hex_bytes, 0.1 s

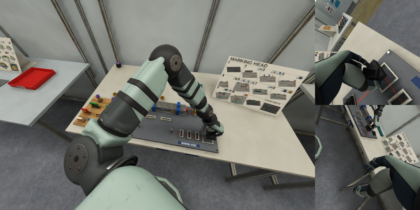R 541 472 -181, 0 100 0, -25 0 97, 51, tips 12 8 104, 20 71 105, 5 71 105, -8 34 56. L 293 585 258, -2 100 -1, -98 -2 18, 29, tips 13 -9 104, 13 -65 105, 6 -38 53, -8 -36 47. Base. Head 40 52. Camera 654, 0 78 62, 100 0 0

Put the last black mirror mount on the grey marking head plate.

8008008008008008005DC800800800800800800800800800800800800803800840808802808D43800800800800800800800800800800800800800800800800800
